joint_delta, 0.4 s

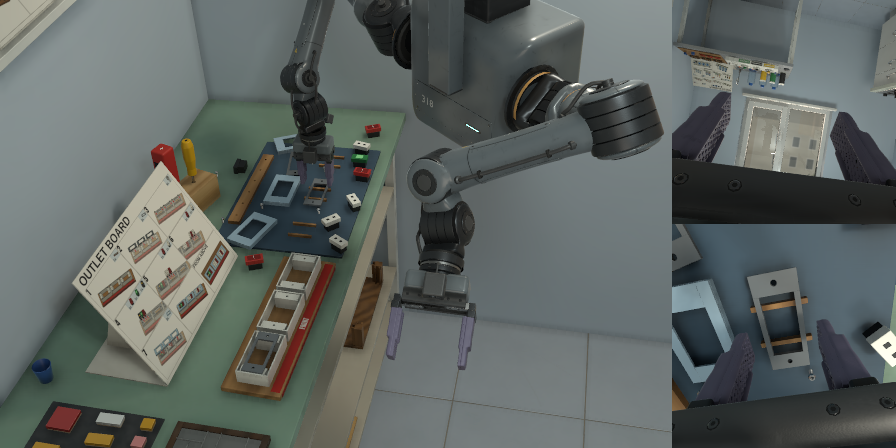R joints 65 108 -123 126 -36 -23 53, 123 -478 61, 0 0 -100, -65 76 0, 60. L joints 142 47 -147 129 -81 -39 -156, 511 431 420, 66 56 -50, -64 77 0, 94. Torso joints 605. Base. Camera 1098 1145 1403, -42 -66 -62, -81 58 -7

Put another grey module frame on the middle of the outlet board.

R497483488487517500502500 B500500500
